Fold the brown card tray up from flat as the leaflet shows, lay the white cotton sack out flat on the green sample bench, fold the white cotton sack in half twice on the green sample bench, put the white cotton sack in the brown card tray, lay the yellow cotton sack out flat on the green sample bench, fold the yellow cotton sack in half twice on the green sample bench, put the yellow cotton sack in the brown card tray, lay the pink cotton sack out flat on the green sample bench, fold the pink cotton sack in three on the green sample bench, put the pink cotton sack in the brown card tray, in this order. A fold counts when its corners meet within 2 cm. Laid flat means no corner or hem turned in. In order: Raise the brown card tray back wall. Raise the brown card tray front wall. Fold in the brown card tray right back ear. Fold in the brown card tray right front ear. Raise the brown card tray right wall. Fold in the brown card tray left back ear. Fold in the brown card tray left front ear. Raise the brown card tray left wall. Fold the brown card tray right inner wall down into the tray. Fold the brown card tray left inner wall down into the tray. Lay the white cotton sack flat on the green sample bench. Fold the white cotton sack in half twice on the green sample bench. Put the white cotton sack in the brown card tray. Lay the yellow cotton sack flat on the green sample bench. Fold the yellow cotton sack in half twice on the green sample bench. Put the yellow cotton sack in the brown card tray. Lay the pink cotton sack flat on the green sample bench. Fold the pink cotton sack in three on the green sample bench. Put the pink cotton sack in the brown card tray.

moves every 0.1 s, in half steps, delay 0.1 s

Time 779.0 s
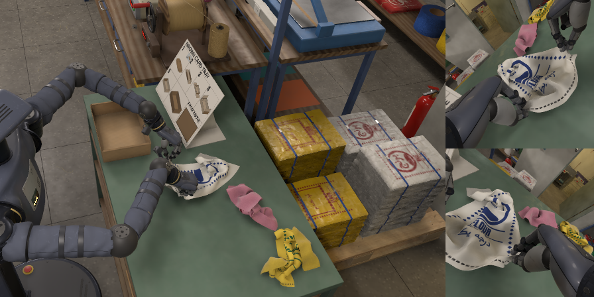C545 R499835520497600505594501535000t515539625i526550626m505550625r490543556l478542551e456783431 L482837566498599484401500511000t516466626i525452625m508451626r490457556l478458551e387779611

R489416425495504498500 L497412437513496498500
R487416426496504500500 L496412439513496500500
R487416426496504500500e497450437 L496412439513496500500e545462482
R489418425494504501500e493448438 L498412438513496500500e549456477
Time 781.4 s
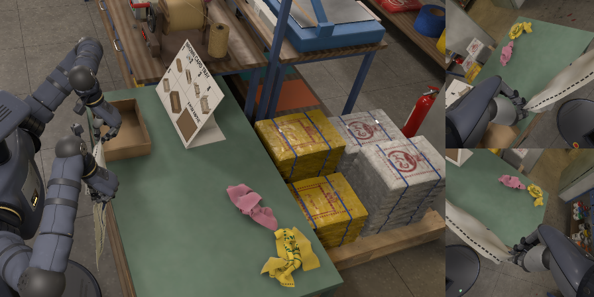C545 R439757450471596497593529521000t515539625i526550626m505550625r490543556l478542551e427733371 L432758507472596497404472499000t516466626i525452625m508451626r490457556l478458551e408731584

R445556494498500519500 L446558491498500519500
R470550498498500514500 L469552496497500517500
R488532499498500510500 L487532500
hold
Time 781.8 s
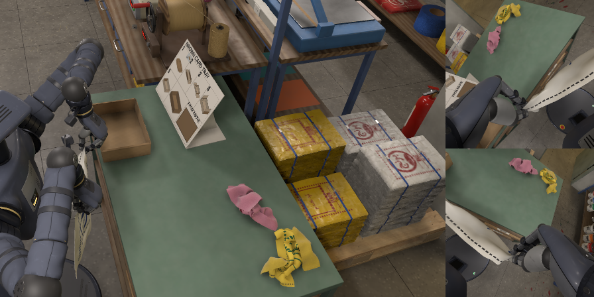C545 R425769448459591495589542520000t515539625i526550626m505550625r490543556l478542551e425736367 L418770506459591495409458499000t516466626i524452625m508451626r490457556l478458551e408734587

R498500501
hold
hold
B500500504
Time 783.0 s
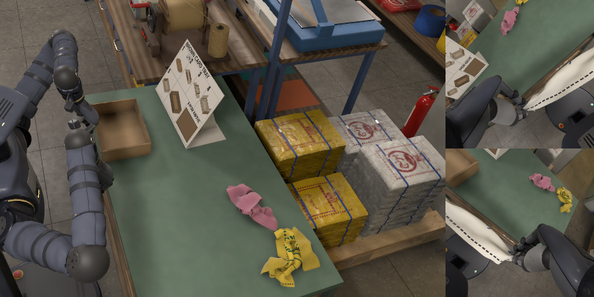C545 R429769467460590485581543541000t515539625i526550626m505550624r490543556l478542551e447736387 L408770521461591485412458478000t516466626i524452625m508451626r490457556l478458551e382735597

R500500496
R500500496 L503500496
hold
hold
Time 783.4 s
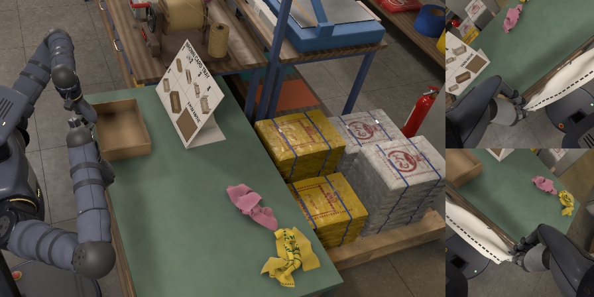C545 R429769468460590484580543542000t515539625i526550626m505550624r490543556l478542551e450736390 L408770522461591485412458477000t516466626i524452625m508451626r490457556l478458551e378735598

hold
hold
hold
hold
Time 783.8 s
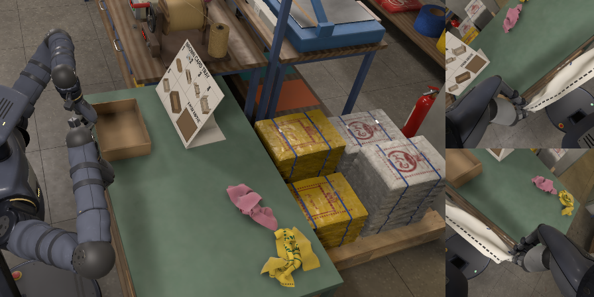C545 R429769468460590484580542542000t515539625i526550626m505550624r490543556l478542551e450736390 L408770522461591485412458477000t515466626i524453625m508452626r490457556l478458551e378735598

hold
hold
hold
hold
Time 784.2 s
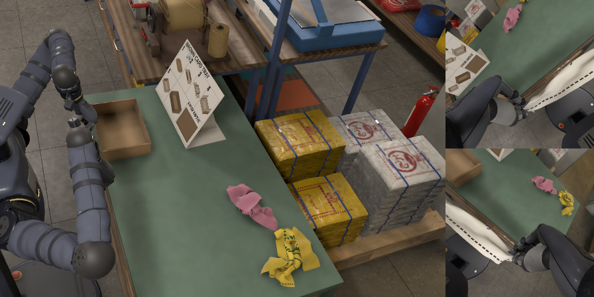C545 R429769468460590484580542542000t515539625i526550626m505550624r490543556l478542551e450736390 L408770522461591485412458477000t515466626i524453625m508452626r490457556l478458551e378735598

hold
hold
hold
R509520500500500496500 L509520500503500496500
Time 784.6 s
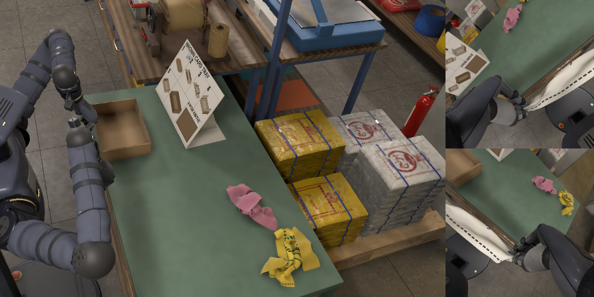C545 R429769468460590484580542542000t515539625i526550626m505550624r490543556l478542551e450736390 L408770522461591485412458477000t515466626i524453625m508452626r490457556l478458551e378735598

R521544498503502492500 L521540503504498491500
R536570495506504486500 L533566503505496488500
R545586495506506481500 L543582505508496485500
R554586504506504481500 L557582511509498482500
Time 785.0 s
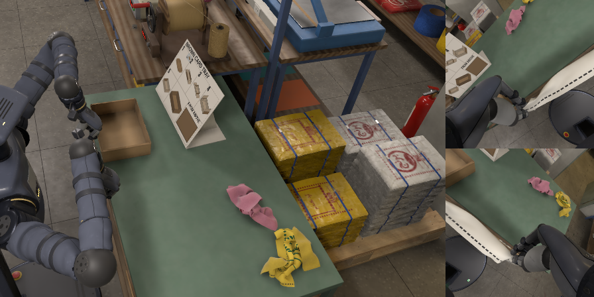C545 R435781467467594487584535541000t515539625i526550626m505550624r490543556l478542551e451741387 L413781523467594487410465474000t515466626i524453625m508452626r490457556l478458551e380738599

R564580515507502483500 L564578519507498483500
R572574522507500483500e513540495 L570574527505498484500
R575570529505500484500e516534505 L574570530505500484500
R578566530505502484500e517534511 L577568532505500484500e513540509
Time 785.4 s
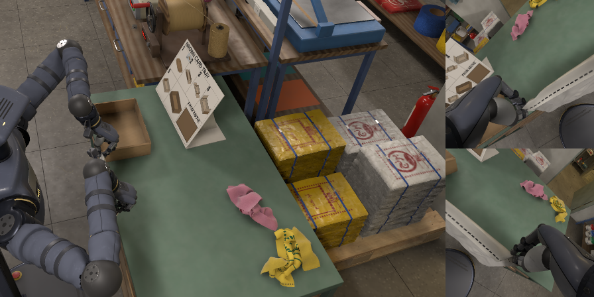C545 R450798471479597492588523542000t515539625i526550626m505550624r490543556l478542551e454750385 L428798527478597492407477472000t515466626i524453625m508452626r490457556l478458551e386746600

R581566531506500486500e518536513 L579566532505500484500e513538504
R583562532506500486500e520534517 L582562532504500487500e514538502
R584558533505500488500e519532520 L583558536505500488500
R587554534503500489500e520530526 L586556537503498489500
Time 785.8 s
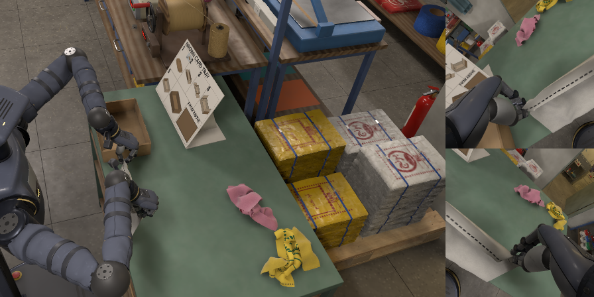C545 R467812478488599495590513542000t515539625i526550626m505550624r490543556l478542551e458758388 L446812534488599495405487471000t515466626i524453625m508452626r490457556l478458551e389754601

R590554535503500489500e520528530 L588556536502498490500
R590556535504500491500e519528528 L588556536503500489500
R589554533504500491500e518528531 L586556537504500491500
R589554533503502489500e519532537 L587556534504500491500
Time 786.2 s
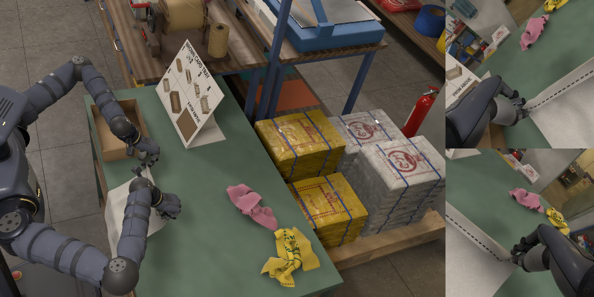C545 R487824485494600498590507543000t515539625i526550626m505550624r490543556l478542551e462764394 L465824541494600498405494471000t515466626i524453625m508452626r490457556l478458551e394762599

R590552535503502489500e518530540 L588554536502500490500
R592550536e518528549 L591550537503500492500
R595542537502500495500e516528550 L594544540
R598536538503500496500e515522555 L596538539
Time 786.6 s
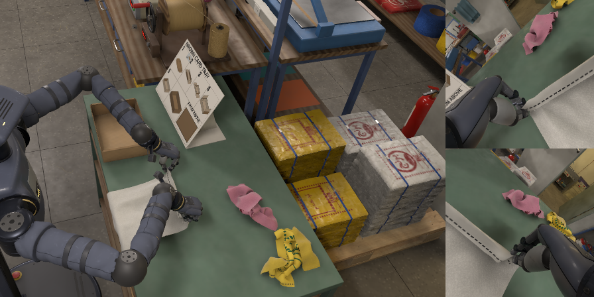C545 R506836493498600499591502542000t515539625i526550626m505550624r490543556l478542551e466770403 L485836549499600500404499471000t516466626i524453625m508452626r490457556l478458551e401770595

R598534538e516522566 L596534539
R599532539e511526575 L597534540
R596532539e508528581 L597532540
R584530533 L583530534
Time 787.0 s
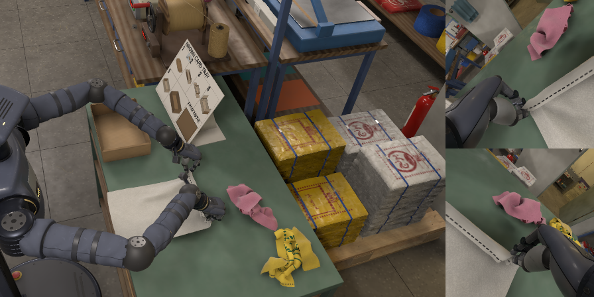C545 R527843501499600500590501543000t515539625i526550626m505550624r490543556l478542551e470776418 L506844557499600500404499471000t516465626i524453625m508452626r490457556l478458551e410776586

R567526526 L566528527
R544518516 L540520518
R522510509 L521512510
R508504503 L509504504
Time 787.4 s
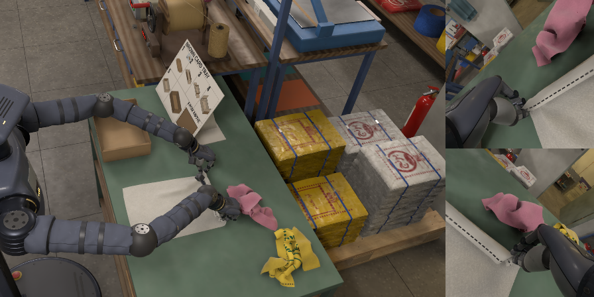C545 R540849505499600500590501543000t515539625i526550626m505550624r490543556l478542551e470782432 L518849561499600500404499471000t516465626i524453624m508452626r490457556l478458551e418782574

hold
L500500500501500497500
hold
hold
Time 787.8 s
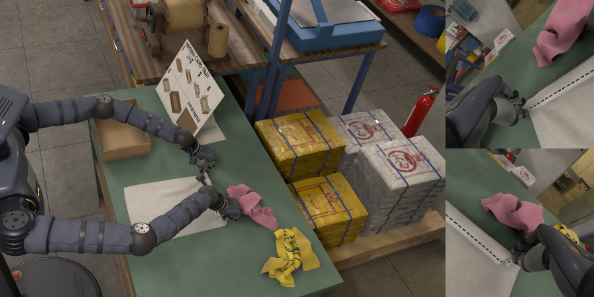C545 R540849506500600500591500542000t515539625i526550626m505550624r490543556l478542551e470783434 L519850562500600500404500471000t516466626i524453624m508452626r490457556l478458551e418783573

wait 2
Rt502521491i495491497m501495497r500500501l500500501 Lt502476491i497506497m497507495r500500501
R502498499t501501498i499507501m502511501r500498503l500500503 Lt500495497i501488502m499491499r500502503l501501503
Rt500478500i500525501m501525502r500497506l501498507 L501498502t500517500i501470503m500475501r500501505l501503505
Rt500470500i501529500m500527501r500498508l500498504 Lt500525499i501467501m500467500r500501505l500502504
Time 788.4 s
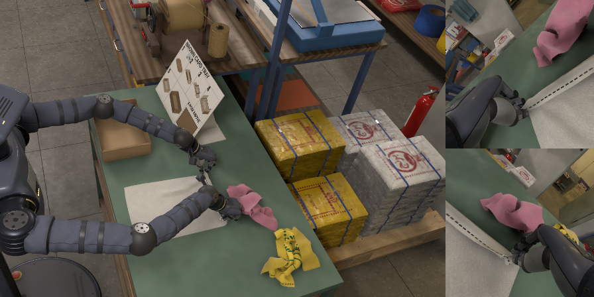C545 R540849506500600500591500542000t515540624i525554626m506556624r490542558l478542553e470783433 L519849562500600500404500471001t515464625i524449626m506447625r490458558l479459553e418783573

Rt500472500i499522499m500524500l500499502 Lt500526500i499473498m500474500
Rt500486499i498514498r500500504l500500502 L499500498t500513499m499486499r500500502l500500502
Lr500500502
Lr500500502
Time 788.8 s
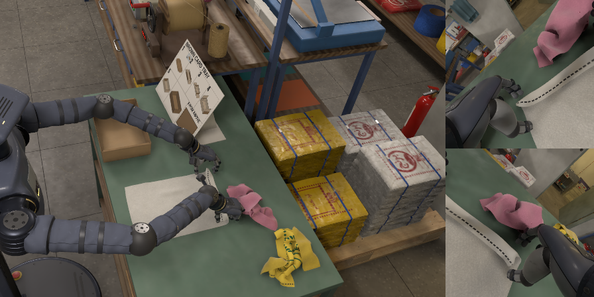C545 R540849506500600500591500542058t515510624i524582625m506584625r490540565l478540557e470783433 L519849562500600500404500471059t515490624i524417626m506416625r490459563l478461557e418783573

Ri500501500l500500501 Lr500500502l501500502
Lr500500502
hold
R500498500l501499501 L501498502r500501501l500500501
R502498499
R502496499 L499496503
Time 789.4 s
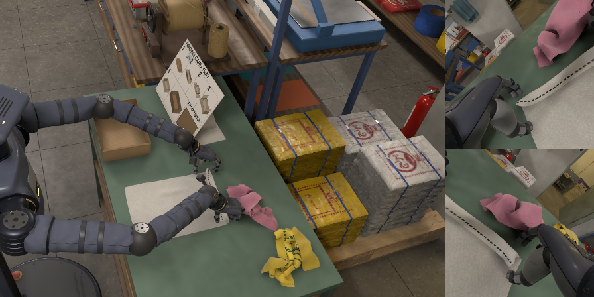C545 R540849506500600500591500542061t515509624i524584625m506585625r490540566l478540559e470783433 L519849562500600500404500471060t515491624i524416626m506416625r490459565l479461559e418783573

R502496499
L499496503
R498494496502500495500 L497494499501500497500
R491488496505500488500 L492488497503500489500
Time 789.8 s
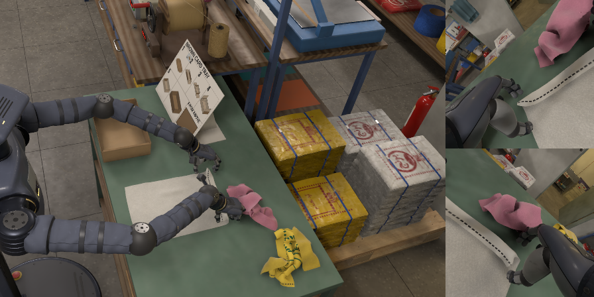C545 R541848505500600500591500542061t515509624i524584625m506585625r490540566l479539559e470782434 L519849563500600500404500471060t515491624i524416626m506416625r490460566l479461560e418783573

R488484495505500484500 L487484496507500483500
R486484494505500484500 L486482494507500483500
R487486497505500488500 L488488495505500488500
R496494500504500494500 L496494497502500495500
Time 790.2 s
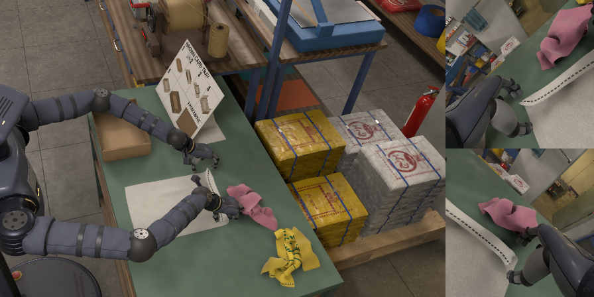C545 R539845505511599504590489542061t515509624i524584625m506585625r490540566l479539559e470780426 L517846562511599504405511471060t515491624i524416626m506416625r490460566l479461560e415781579

R500500500
hold
hold
R496498500503506496500 L500498491499506494500
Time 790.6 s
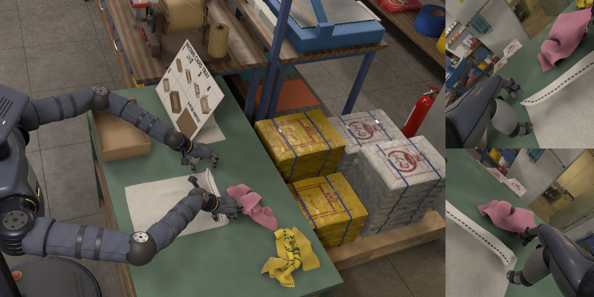C545 R539845505513599505590486542061t515509624i524584625m506585625r490540566l479539559e470780424 L517845562513599505405514471060t515491624i524416626m506416625r490460566l479461560e414780581

R492498502505512493500 L501496479499516485500
R487498502508516489500 L500494469498526474500
R485496501511520486500e499504489 L501494462499532467500
R485496501512524485500 L501494457498534465500
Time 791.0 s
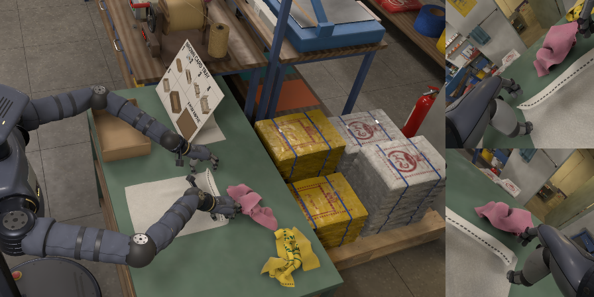C545 R537844505519598508592480534061t515509624i524584625m506585625r490540566l479539559e470781423 L517844557524597502405524482060t515491624i524416626m506416625r490460566l479461560e411782584

R486496503512524485500 L501496459497534468500
R493504504510518488500 L505502470499526476500
R503508505507510492500 L510508484498516483500
R513514507503504496500 L516512496498508492500e503518489
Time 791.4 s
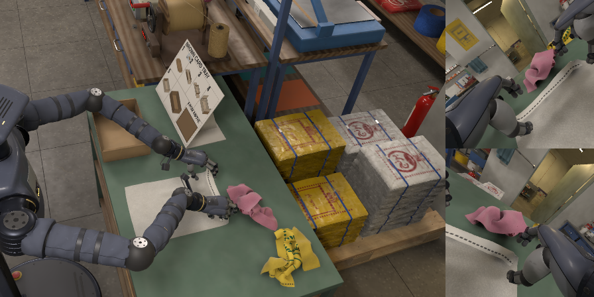C545 R535844506531594512593467517061t515509624i524584625m506585625r490540566l479539559e469784422 L519843549545589493411545503060t515491624i524416626m506416625r490460566l479461560e406790588

R520512508 L519514506e512504485
R525508510 L525506510e518496482
R529504512 L528504511e519496479
R533500512 L533500512e523490475
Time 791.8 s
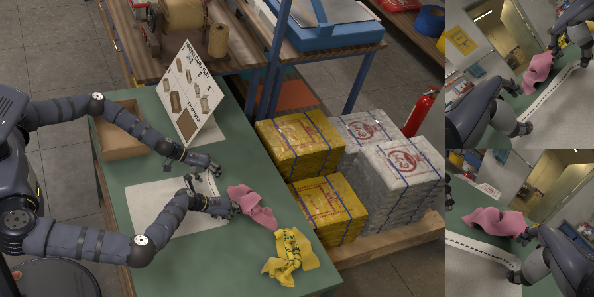C545 R539846507532594512593466515061t515509624i524584625m506585625r490540566l479539559e469786426 L523845549547588491413548506060t515491624i524416626m506416625r490460566l479461560e408792585

R534498514 L533500512e526486471
R533500512 L531500513e527486470
R531498513 L531498513e528488468
R531498513 L531498513e527486464
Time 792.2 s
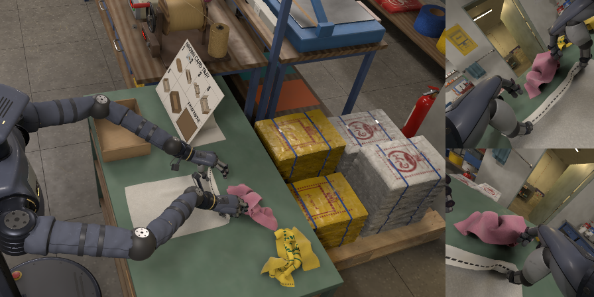C545 R547846510532594512593466515061t515509624i524584625m506585625r490540566l479539559e469787433 L530846552547588491413548506060t515491624i524416626m506416625r490460566l479461560e413790579

R533496512 L531496511e528482459
R528492511 L528490511e527478460
R522482509 L522480509
R512460505 L510460506
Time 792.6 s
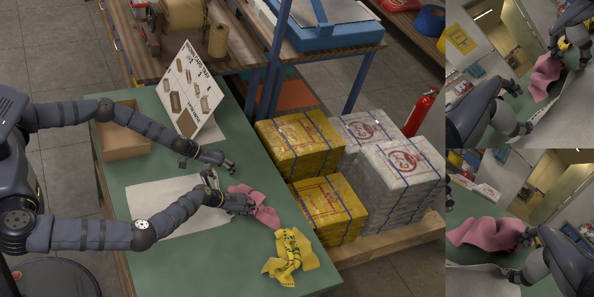C545 R553846513532594512593466515061t515509624i524584625m506585625r490540566l479539559e468787440 L537845554547588491413548506060t515491624i524416626m506416625r490460566l479461560e419786570

R496444497 L496444502
R471444483497496504500 L467444497501498506500
R449452470495490512500e511456429 L441452494501496515500e471410549
R431460457493486517500e506454416 L418460493499496521500e465392542
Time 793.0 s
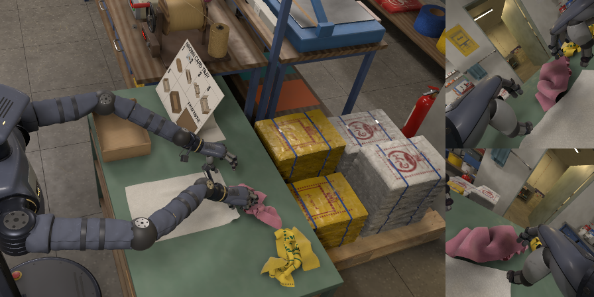C545 R554837513532594512593466515061t515509624i524584625m506585625r490540566l479539559e469782436 L537836555547588491412548506060t515491624i524416626m506416625r490460566l479461560e419776574

R418466450491484518500e501458410 L402468492499494525500e457400542
R412470446492484520500e495464411 L394474494499494530500e450420543
R413470448490482521500e490466418 L394472494499494530500e446436543
R413470448490482521500e486468424 L394472491499494530500e442456545
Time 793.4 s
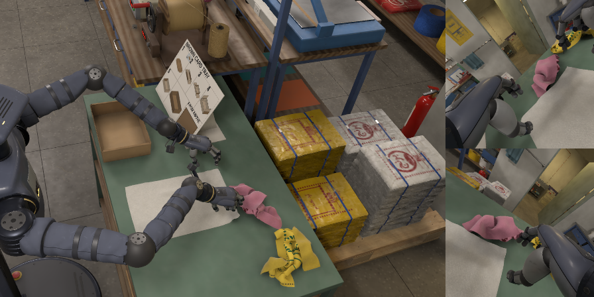C545 R535828502518598510594480528061t515509624i524584625m506585625r490540566l479539559e470773418 L515827554531595493405531501060t515491624i524416626m506415625r490460566l479461560e409756584

R413470448491482522500e482470429 L393474489498496530500e443478547
R413470448491482522500e480476434 L395472488498496530500
R413470448490482521500e477476438 L396470490499496530500
R412472446490482521500e476478445 L397472492499496530500
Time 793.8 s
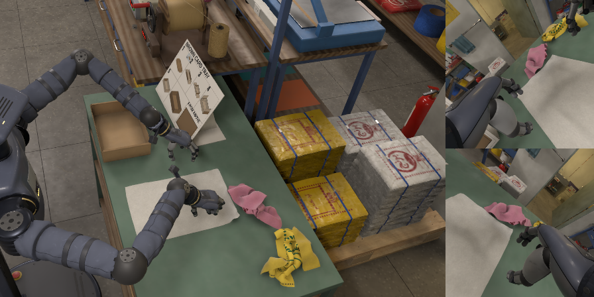C545 R516821491503600505591495541061t515509624i524584625m506585625r490540566l479539559e466767402 L492821552511599493401511497060t515491624i524416626m506415625r490460566l479461560e397749594

R412472446491482522500e474484444 L397474492499494530500
R413470448489482523500e474486448 L397472492499494530500
R416470451490484521500e474488453 L400472493498494528500
R430478459493486517500e477490464 L419478494498496523500
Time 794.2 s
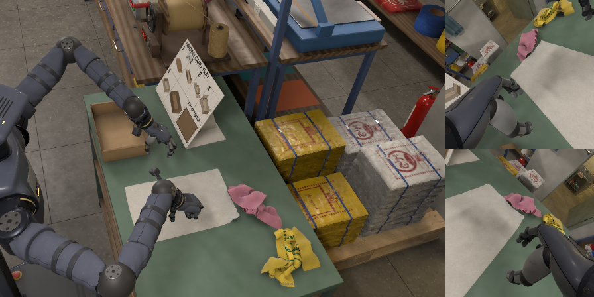C545 R497815479488599498584512552061t515509624i524584625m506585625r490540566l479539559e460763389 L469815550491599493401491493060t515491624i524416626m506415625r490460566l479461560e386740597

R450484472493490513500 L442486496500498518500
R475492486496494509500 L470494499
R494498496 L493498499500500504500
hold
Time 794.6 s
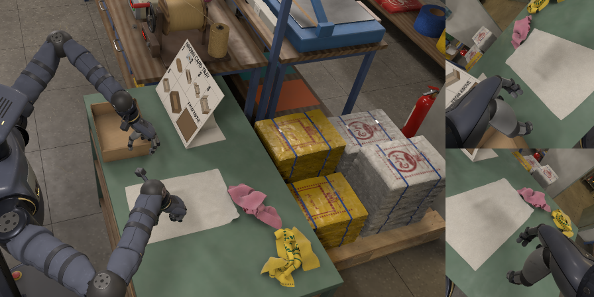C545 R485811473480598492579521558061t515509624i524584625m506585625r490540566l479539559e456762383 L455811550480598492403479491060t515491624i524416626m506415625r490460566l479461560e380737599

hold
R509512509501504497500t500501500 L513512500501496497500t500499500
R522526520501508493500t500509500i500496500m500496500r500500499 L531528500502492495500t500492500i500503500m500504500l500500499
R538544535502512490500t500502500i500498500m500498500r499500500 L553544498504488491500t500498500i500502500m500502500l501500500
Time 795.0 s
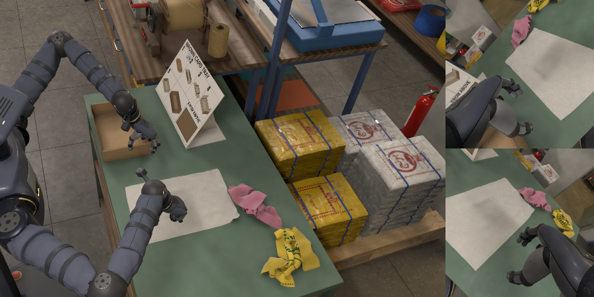C545 R486812473480598493579521557060t515509624i524584625m506585625r490540566l479539559e457762384 L456812549480598492403479489060t515491624i524416626m506415625r490460566l479461560e381737599

R548556545504516487500t501511499i500494500m500495499r500500499l500500499 L566556498507486487500t500489499i500505499m500505499r500500499l500500499
R550562549503518485500t500497500i500501500m500501500r500500501l500500501 L572560497507484487500t500502500i500500499m501500500r500500501l500500501e564536476
R550560549503518485500i500501500m500501500 L572560497506484486500i500499500m500499500e562552480
R550558549505518484500l500500501 L570560496508484485500r500500501
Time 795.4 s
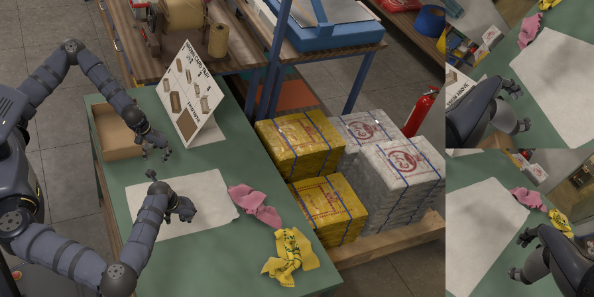C545 R495823482488599496587513548048t515517624i524580625m506581625r490540566l479539559e462766393 L470823549488599495403487479048t515483624i524420625m506420625r490460565l479461559e393742594

R547556548505516484500 L568558497508484485500t500503500
R540548538504514487500e516524545 L556546496505486488500
R529536526502510490500e511514535 L539534498504490491500
R514516513502506495500 L521516501
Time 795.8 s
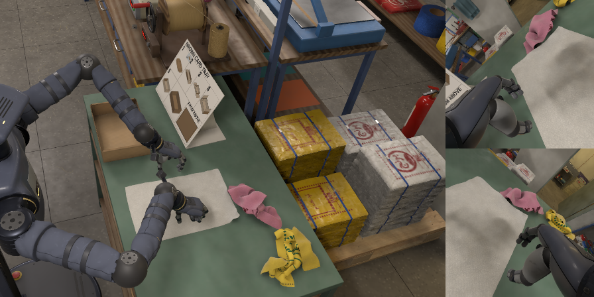C545 R506835492497600500592503538056t515511624i524582625m506583625r490540567l479539560e467772404 L484836548497600498405497468056t515488624i524418625m506418625r490460567l478461560e405752587

L504504500501498497500
R498498501
hold
hold
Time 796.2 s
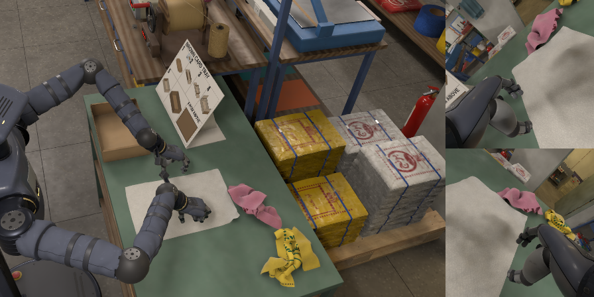C545 R508837494500600500593500536056t515511624i524582625m506583625r490540567l479539560e467773407 L487838548500600499406500466056t515489624i524418625m506418625r490460566l478461560e407754586

hold
L501500502
R500500500 L499500503
hold
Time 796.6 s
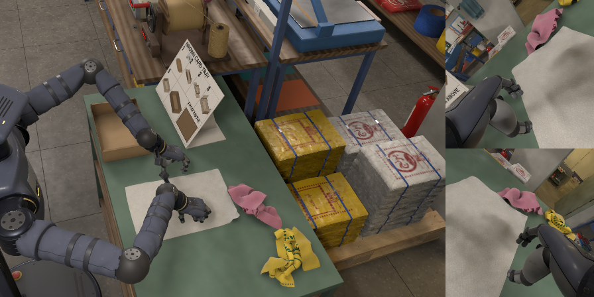C545 R508838494500600500593500536056t515511624i524582625m506583625r490540567l479539560e467773407 L487838548500600500406500466056t515489624i524418625m506418625r490460566l478461560e407754586

hold
hold
R522502509 L500500500
R548504518497500504500
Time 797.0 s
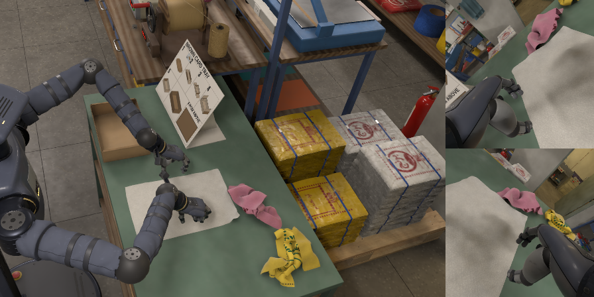C545 R508838494500600500593500536056t515511624i524582625m506583625r490540567l479539560e467773407 L487838548500600500406500466056t515489624i524418625m506418625r490460566l478461560e407754586

R574508527497500508500
R594510535497500508500
R599510535497500508500e509510588 Le500502500
R592512531496500506500
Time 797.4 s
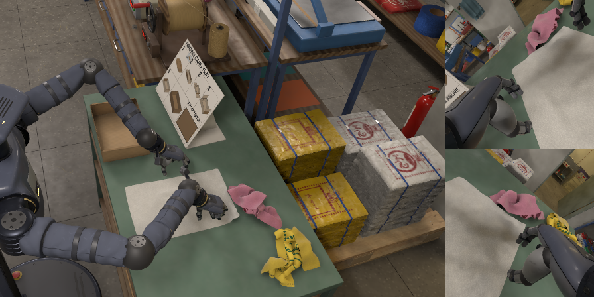C545 R525840500494600498593507536056t515511624i524582625m506583625r490540567l479539560e470775418 L487838548500600500406500466056t515489624i524418625m506418625r490460567l478461560e407754586

R568518524497500504500
R541530515499500503500
R526536507
R517536503
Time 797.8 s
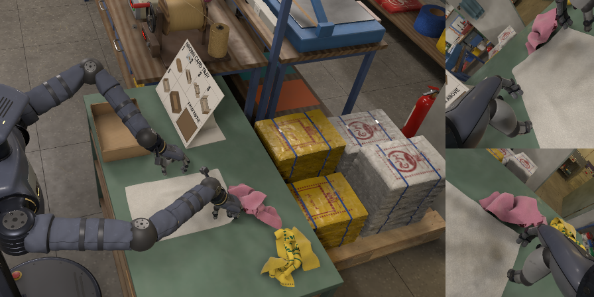C545 R538844504490599496593511536056t515511624i524582625m506583625r490540567l479539560e470779435 L487838548500600500406500466056t515489624i524418625m506418625r490460567l478461560e407754586

R515524503
R513512504
R515504503
R513502504
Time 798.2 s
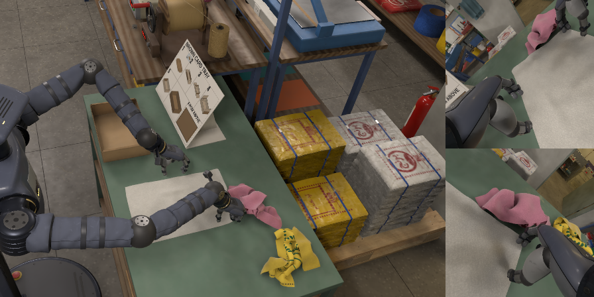C545 R542849505490599497593511536056t515511624i524582625m506583625r490540567l479539560e469784441 L487838548500600500406500466056t515489624i524418625m506418625r490460566l478461560e407754586

R508500503
R503496501
R499480498
R494462496
